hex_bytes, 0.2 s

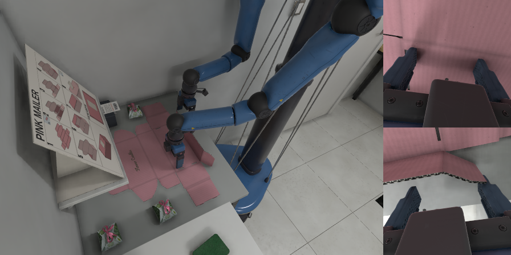R 29 829 828, -8 100 -4, -47 0 88, 94. L -10 861 585, -1 100 0, -47 0 88, 94. Base. Camera 875, 6 75 66, 100 -8 0

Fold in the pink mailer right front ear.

8008068857FD800829000800800800800800800000800800800
